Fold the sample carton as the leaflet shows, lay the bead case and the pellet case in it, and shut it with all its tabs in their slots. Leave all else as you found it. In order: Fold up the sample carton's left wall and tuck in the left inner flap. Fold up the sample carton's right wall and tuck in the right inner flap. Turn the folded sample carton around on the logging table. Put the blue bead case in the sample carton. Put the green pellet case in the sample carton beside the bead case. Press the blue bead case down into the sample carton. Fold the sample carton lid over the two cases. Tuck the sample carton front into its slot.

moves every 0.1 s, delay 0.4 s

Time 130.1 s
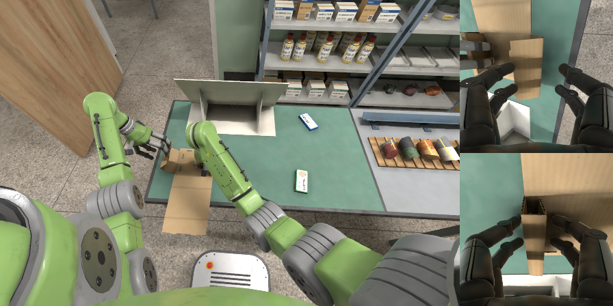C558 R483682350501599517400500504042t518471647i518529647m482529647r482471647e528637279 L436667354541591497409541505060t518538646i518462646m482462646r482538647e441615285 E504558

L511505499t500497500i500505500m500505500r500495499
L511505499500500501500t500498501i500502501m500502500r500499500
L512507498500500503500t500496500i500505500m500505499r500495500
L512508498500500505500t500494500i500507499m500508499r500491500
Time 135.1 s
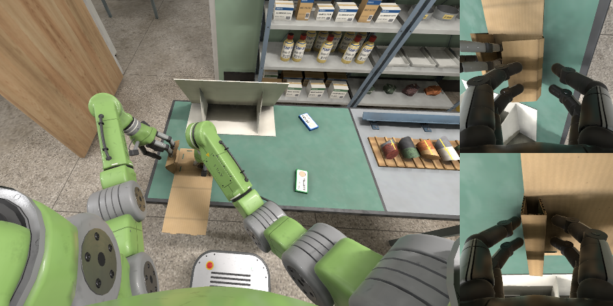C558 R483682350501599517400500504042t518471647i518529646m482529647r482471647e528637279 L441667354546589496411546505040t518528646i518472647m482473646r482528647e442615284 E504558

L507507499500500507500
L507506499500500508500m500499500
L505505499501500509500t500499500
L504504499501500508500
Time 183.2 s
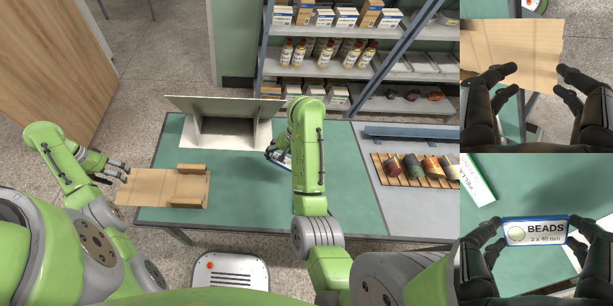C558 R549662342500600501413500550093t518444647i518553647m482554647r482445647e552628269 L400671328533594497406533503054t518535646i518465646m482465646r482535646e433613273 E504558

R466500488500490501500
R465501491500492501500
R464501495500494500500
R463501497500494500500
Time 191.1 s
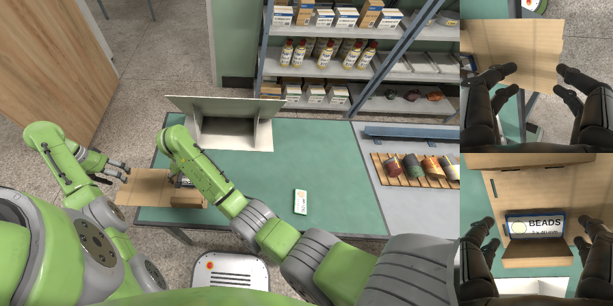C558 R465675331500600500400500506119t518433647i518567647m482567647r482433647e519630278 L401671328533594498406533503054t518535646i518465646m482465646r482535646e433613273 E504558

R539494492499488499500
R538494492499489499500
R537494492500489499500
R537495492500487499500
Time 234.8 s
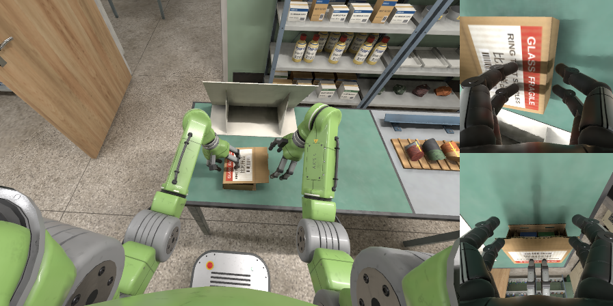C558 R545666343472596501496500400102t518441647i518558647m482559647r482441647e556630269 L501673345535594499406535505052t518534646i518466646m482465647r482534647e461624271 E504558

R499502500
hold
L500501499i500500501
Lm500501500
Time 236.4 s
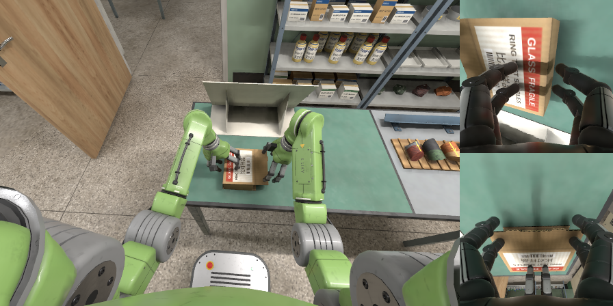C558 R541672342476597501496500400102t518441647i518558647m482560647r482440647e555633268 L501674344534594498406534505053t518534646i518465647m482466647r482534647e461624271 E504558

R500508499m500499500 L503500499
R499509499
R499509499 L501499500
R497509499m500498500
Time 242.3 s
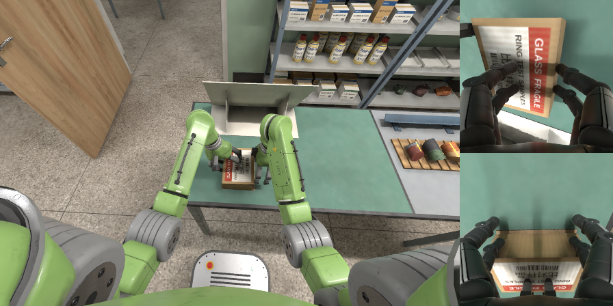C558 R533679343494600500496500400102t518441647i518558647m482559647r482440647e550635269 L502673344534594498406534505052t518534647i518466647m482466647r482534646e461624271 E504558

hold
Rr500499500
R498500499500500502500m500503499 L502500498r500493499
R498501499501500504500 L502501498t500495500
R498501499501500504500 Li500500501
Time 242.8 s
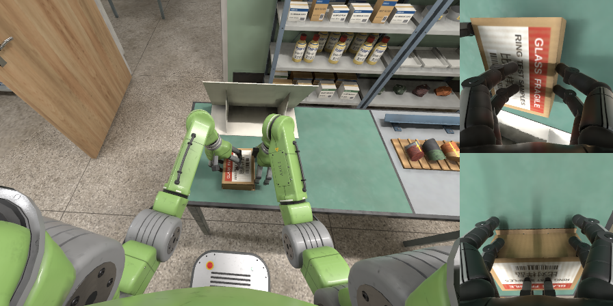C558 R533679343493600500496500400102t518441647i518558647m482559646r482440647e550635269 L502673344534594498406534505052t519534646i518466646m482466647r482534647e461624271 E504558

R498502499500500504500
R498502499500500504500m500503500 L502501499
R499501499500500503500
R499500499500500502500r500499499 L502501499
Lt500497500
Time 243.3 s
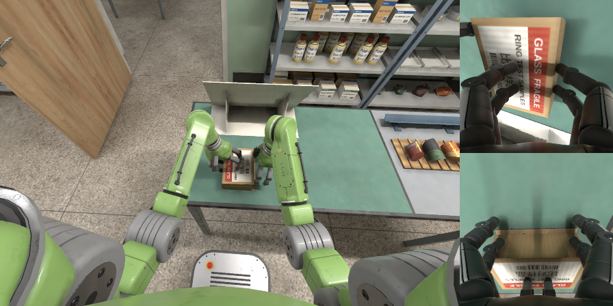C558 R533679343488599501495500400102t518441647i518558647m482559646r482441647e551636268 L502674344534594499406534505051t519533647i518466646m482466647r482534647e461624271 E504558

R498500500500500501500 L503501499r500495500
Lr500496500
R498499500500500501500 Lt500498500
Rm500501500r500498500 Lt500498499
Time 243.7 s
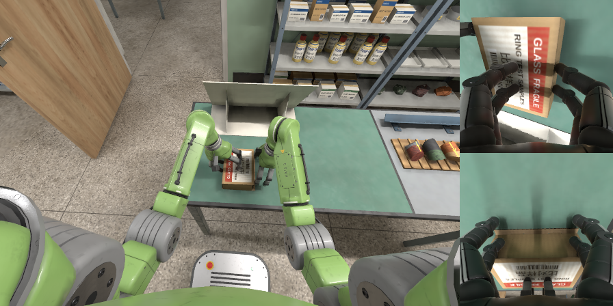C558 R533680343485599501495500400102t518441647i518558647m482560646r482441647e551636268 L502674344533594498406533505051t519533647i518466647m482466647r482533646e461624271 E504558

R497499499500499501500
L503502499
R498499499500500501500r500498500
R498499500m500501500 Lt499498500r500496500
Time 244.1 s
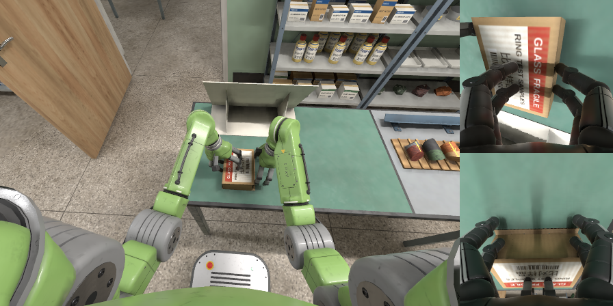C558 R533680343484599501495500400102t518441647i518558647m482560646r482441646e551636268 L502674344533594498406533505051t519533647i518466647m482466647r482533647e461624271 E504558

R498500500500500502500
L502502498
hold
hold
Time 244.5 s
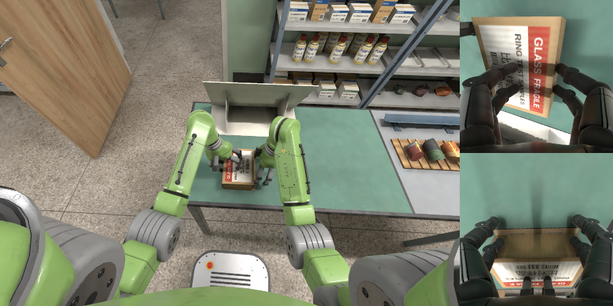C558 R533680343483599500495500400102t518441647i518558647m482560647r482440646e552636268 L502674345533594499406533505052t519534646i518466647m482466647r482533647e462624271 E504558

R497500499 Lt500498500
R497500499501500501500m500500499 Lr500497499
Rm500500499
R497499499500500501500m500499500r500498501 Lt501498500
R497499499m500500501
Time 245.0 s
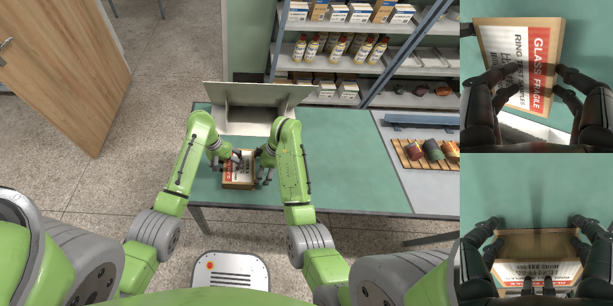C558 R532681343482598501495500400102t518441647i518558647m482560647r482441646e552637268 L502674344533594499406533505052t518534646i518466647m482466647r482534647e461624271 E504558

R497500499 Lr500496500
R497500499500500501500r500499500
hold
Rr500499499
R496500499500500501500 Lt500497500
hold
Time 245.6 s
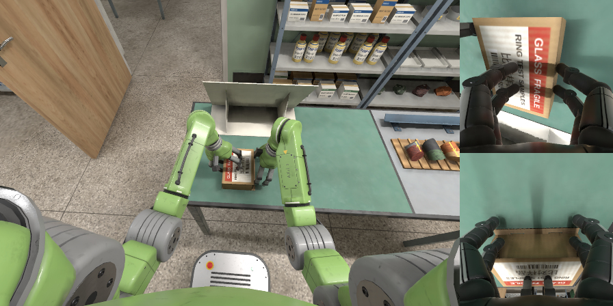C558 R532681343481598501495500400102t518441647i518558647m482560647r482440647e552637267 L502674344533594499406533505052t519534646i518466647m482466647r482534646e461624271 E504558

Lr500495501
Rm500499500
R498499499
R499499499 L501502499
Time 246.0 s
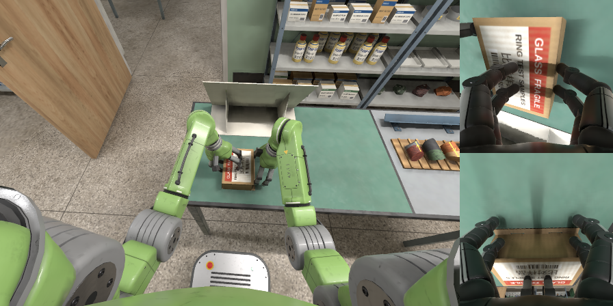C558 R532681343480598501495500400102t518441647i518558647m482560647r482440647e552637267 L502674344533594499406533505053t519535647i518466647m482466647r482535647e461624271 E504558

R500500499
R501499499 L501503499
R502499499 L500503499
R504499499
R506498499r500500499 L500503498
R507498499r500501500 Lt499499500i500501499r500498499
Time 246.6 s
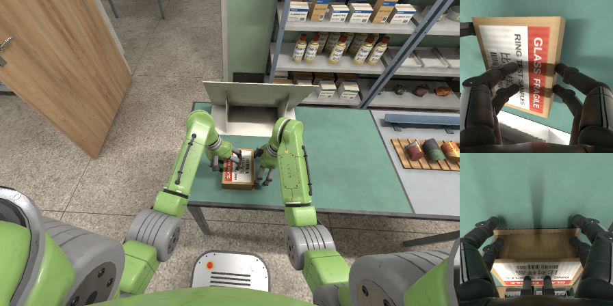C558 R533681343480598501495500400102t518441647i518558647m482559647r482440647e552637267 L502674345533594499406534505051t519533647i518466647m482466647r482533647e462624271 E504558

R508498499 Lr500499499
R508497499 Lt499500500i500502499
R508497499 L499500498r500500499
R507497499 L499497498t500501500m500501500
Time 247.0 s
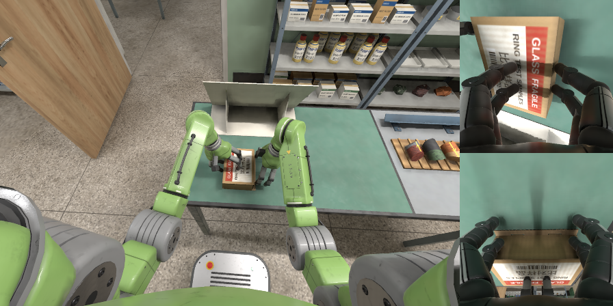C558 R535681343480598501495500400102t518441647i518558647m482559647r482440646e553637267 L502674345534594499406534505051t519532647i518465647m482466647r482532647e461624271 E504558

R506497498 L499494498t501501500r500501500
R504497498 L498491499t501502500i500500501r500502501
R503498499 L497490499
R502498499 L497491499
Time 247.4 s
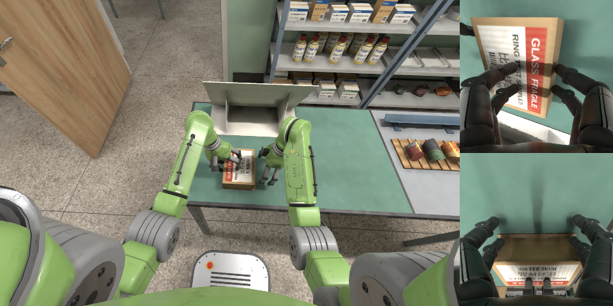C558 R538679343480598501495500400102t518441647i518558647m482559647r482441646e553636267 L502674344534594498406534505050t518532647i518466646m482466647r482532646e461624271 E504558

L498494499r500501500
hold
hold
hold
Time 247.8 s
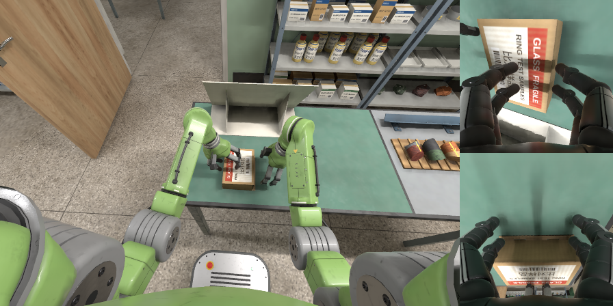C558 R540679342480598501495500400102t518441647i518558647m482559647r482441646e554636267 L501670344534594499406534505052t519534647i518466647m482466647r482534647e461623271 E504558

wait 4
R502498499t500495500i500506500m500506500r500494500 L496496499
R506496499t500490500i500512500m500512500r500489500 L492493499
R511493498t500490501i500515500m500514500r500486500 L487490500
R516491497 L482488500t500503500i500497500m500497500r500502500
R520488497t500494500 L476488500t500508500i500491500m500492500r500508500
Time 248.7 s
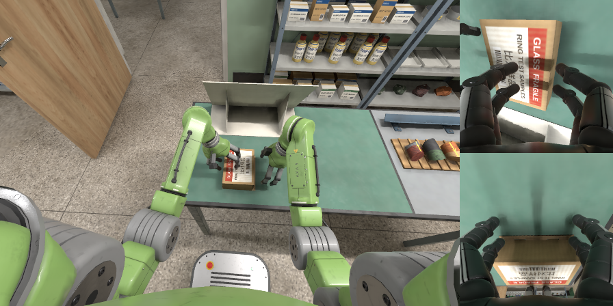C558 R540679342480598501495500400102t518440647i518559647m482559647r482441646e554636267 L501670344534594498406534505052t519534647i518466647m482466647r482534647e461622271 E504558

R524486497t500496499 L472487500t500513500i500486500m500486500r500513500
R527484497i500499500 L469487501t500517500i500483500m500483500r500517500
R527484497 L467487502t500518500i500482500m500481500r500519500
R527484497 L466488502t500515500i500481500m500481500r500519500
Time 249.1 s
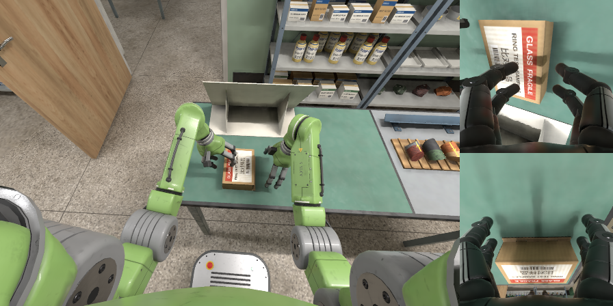C558 R545676342480598501495500400126t518430648i518574647m482574647r482426646e555634267 L494665344534594499406534505054t519535647i518465647m482465647r482535647e459620270 E504558

R527483498e504494503 L467489501t500516500i500481499m500481499r500519499e493497504
R527483497 L468491500t500516500i500483499m500484499r500517499
R525484497 L470492499t500511500
R522486497 L474494499t500506500m500495500
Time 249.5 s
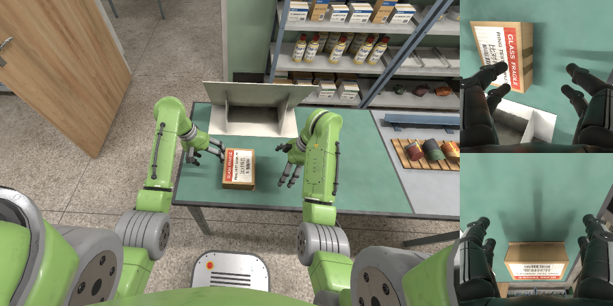C558 R557669341480598502495501400126t518426646i518574647m482574647r482426646e558630268 L481660345535594499406535505094t519555647i518446647m482446647r482554647e456617271 E504558

R519489497 L479497499e495500504
R513492498 L484499500
R508494499 L490501499
R504497499 L495501499
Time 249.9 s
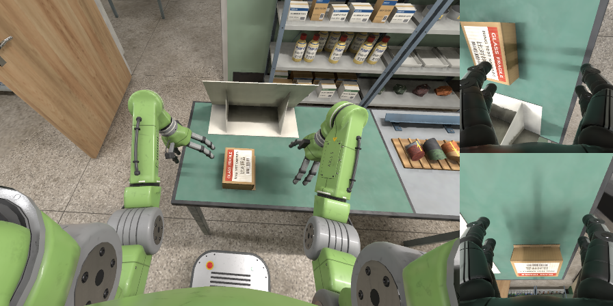C558 R568661340480598502495501400126t518426646i518574647m482574647r482426646e562624269 L467656345535594499406535505126t519573647i518426646m482427646r482574646e453615271 E504558

Re498478497
hold
hold
hold
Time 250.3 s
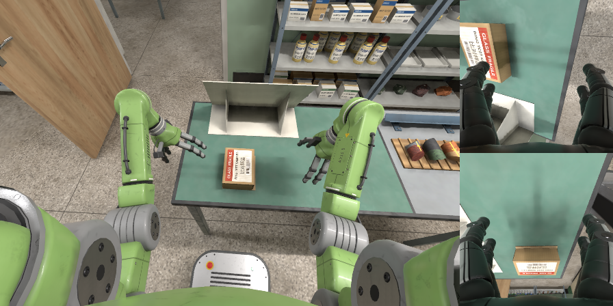C558 R573659340480598501495500400126t518426646i518574647m482574647r482426646e563622270 L461656345534594498406534505126t519574647i518426646m482426647r482574646e452616272 E504558

hold
hold
hold
hold
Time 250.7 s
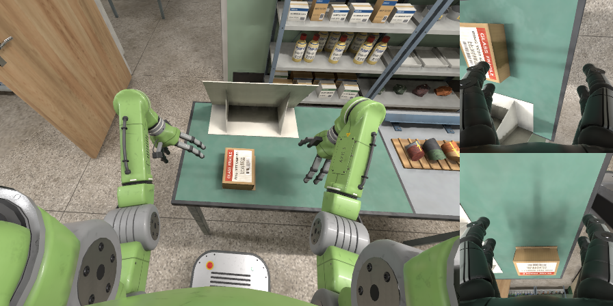C558 R573659340480598501495500400126t518426646i518574647m482574647r482426646e563622270 L461656345534594498406534505126t519574647i518426646m482426647r482574646e452616272 E504558

hold
hold
hold
hold
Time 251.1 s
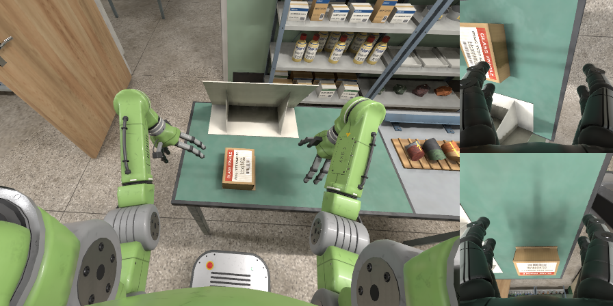C558 R573659340480598501495500400126t518426646i518574647m482574647r482426646e563622270 L461656345534594498406534505126t519574647i518426646m482426647r482574646e452616272 E504558

hold
hold
hold
hold
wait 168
done
